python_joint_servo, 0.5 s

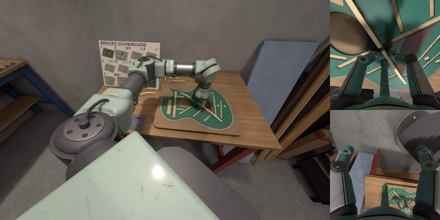R joints 122 67 -98 132 -107 120 95, 331 -300 220, 0 0 -100, -35 94 0, 142, tips 0 -82 147, 71 41 147, -71 41 147. L joints 79 41 -81 94 -136 108 13, 548 232 38, 8 0 -100, 99 -8 8, 4, tips 0 14 147, 6 -6 145, -6 -6 145. Torso joints 360. Base. Head 45 50. Camera 80 54 530, 45 46 -77, 71 -71 0
right.servo_j([2.122, 1.162, -1.711, 2.301, -1.876, 2.090, 1.655])
right.gripper.move(0.142)
right.move_thumb(0.000, -0.082, 0.147)
right.move_index(0.071, 0.041, 0.147)
right.move_middle(-0.071, 0.041, 0.147)
left.servo_j([1.376, 0.717, -1.420, 1.639, -2.380, 1.876, 0.233])
left.gripper.move(0.004)
left.move_thumb(0.000, 0.014, 0.147)
left.move_index(0.006, -0.006, 0.145)
left.move_middle(-0.006, -0.006, 0.145)
torso.move(0.360)
base.move(0.000, 0.000, 0.000)
head.move(0.785, 0.870)

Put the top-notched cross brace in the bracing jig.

right.servo_j([2.122, 1.161, -1.711, 2.300, -1.876, 2.089, 1.655])
left.servo_j([1.374, 0.717, -1.420, 1.636, -2.380, 1.874, 0.232])
left.gripper.move(0.011)
left.move_thumb(0.000, 0.018, 0.147)
left.move_index(0.010, -0.008, 0.146)
left.move_middle(-0.010, -0.008, 0.145)
